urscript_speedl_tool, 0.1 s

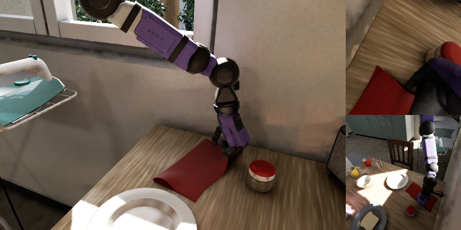R 155 439 621, -31 91 28, 69 41 -59, 26, tips 15 15 122, 15 77 123, 6 37 87, -9 31 78, -18 32 70. Base. Camera 466, 1 46 89, 100 -2 0

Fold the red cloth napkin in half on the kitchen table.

speedl(in_tool([0.001, -0.019, -0.043, 0.00, 0.00, 0.00]), a=5)
rq_move(170)
set_thumb([0.000, 0.000, 0.000])
set_index([0.003, 0.016, 0.000])
set_middle([0.000, 0.000, 0.000])
set_ring([0.000, 0.000, 0.000])
set_little([0.000, 0.000, 0.000])
set_base([0.000, 0.000, 0.00])
